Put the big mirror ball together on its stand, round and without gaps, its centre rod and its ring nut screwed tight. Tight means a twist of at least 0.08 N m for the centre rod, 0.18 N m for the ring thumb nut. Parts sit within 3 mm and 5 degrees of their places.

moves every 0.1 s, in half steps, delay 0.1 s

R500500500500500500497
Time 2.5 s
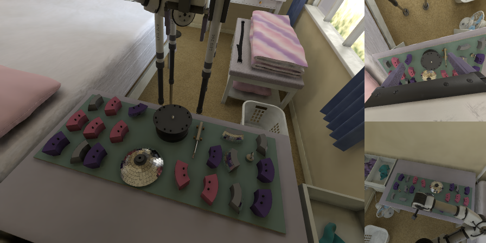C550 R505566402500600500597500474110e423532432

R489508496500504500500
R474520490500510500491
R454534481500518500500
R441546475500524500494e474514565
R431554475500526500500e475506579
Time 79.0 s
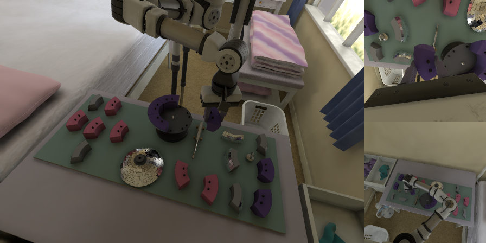C550 R532610347501600499401501487042e460545400

R468500576502460500500
R468502574502462500500
R468500574502462500500
R468500574500460500500
R470500574500460500500
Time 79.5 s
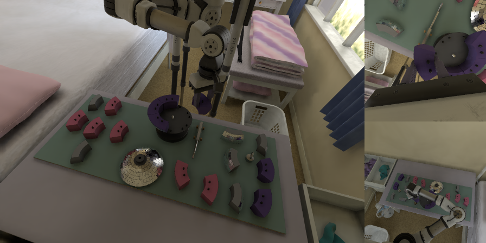C550 R524610367500600500411501454042e450547415

R471504572502462500500
R471520559502468500500
R473538545502474500500
R479544522500484500500
R486538502
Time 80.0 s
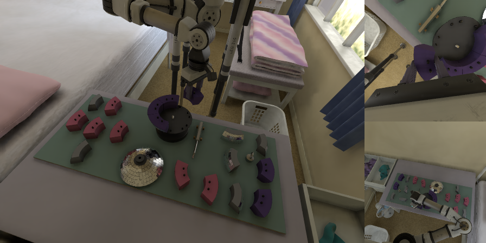C550 R517615381501600501428501431042e442550431

R490528487
R487522484
R486516486
R486514488
R488508490
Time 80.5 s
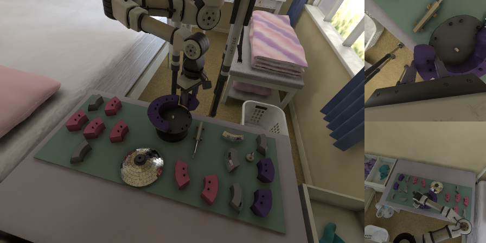C550 R514622379500600501429501430042e442554432

R492504491
R495500497
hold
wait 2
R500502500
R498504500
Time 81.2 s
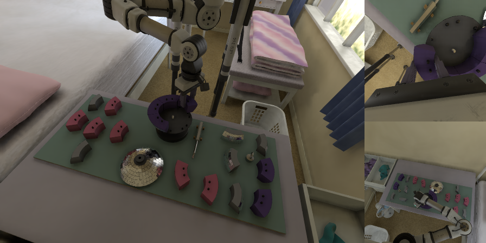C550 R512622378500600500428501430042e441555433

R498504498
R497502496
R497502496
R498504498
R498504500
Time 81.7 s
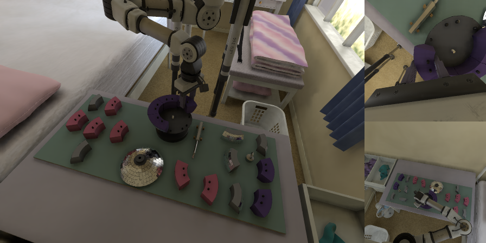C550 R512623377500600500429501430042e441555433

R500504500
R502506500
R502506500
R500506500
R500508500
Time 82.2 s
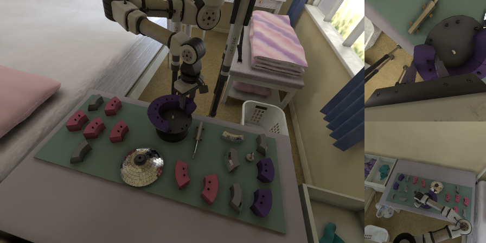C550 R512624377500600500428500430042e441556433

R500508500
R500506500
R500504500
R500504500
hold
R500504502
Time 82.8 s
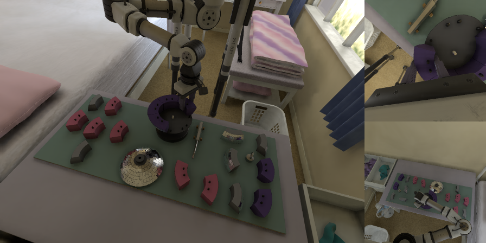C550 R512626377500600500428500430042e441556433

hold
hold
R500500500
hold
hold
hold
hold
hold
R500500500500500500526
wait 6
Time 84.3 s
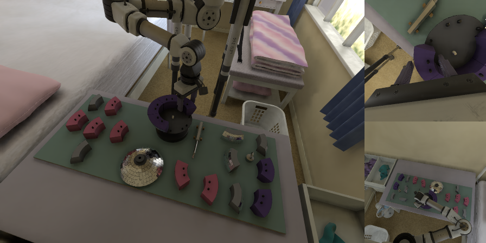C550 R512626377500600500429500430068e441556433

hold
R500498500
R500488500
R500478500
R502472500
R502470502
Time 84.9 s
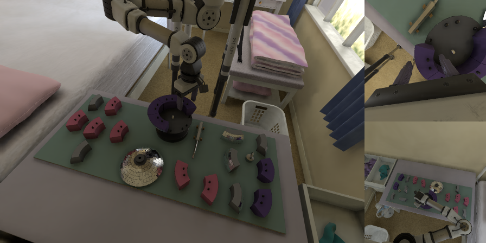C550 R512623377500600500429500430068e441555433

R500466502
R498464500
R498464500
R502470500
hold
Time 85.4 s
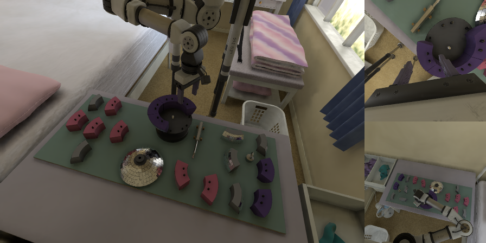C550 R512614377500600500429500430068e442551434

R500496500
hold
hold
R517500483500508500500
R539500463500518500505
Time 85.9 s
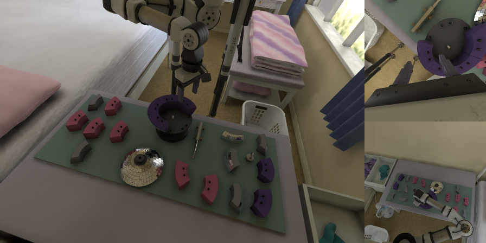C550 R512613377500600500428500430068e442550434

R558500446500526500500
R569498438500532502504
R576498435498534502500
R580502434498534500500
R581508436498532500500
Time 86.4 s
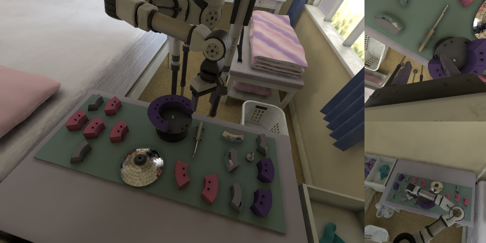C550 R528613363499600500413499450072e451547413

R579512438500532500500e563510413
R577516439500530500500
R577518439500530498500
R579518436498530498500
R581520436498530500500
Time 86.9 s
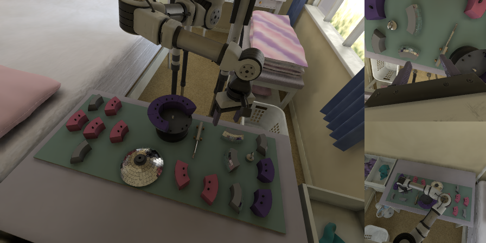C550 R548616347500600501403500476072e467549391

R583520436498530500500
R583520436498530500500
R580516434498530498500
R578516432500528498500
R576516433500528500500
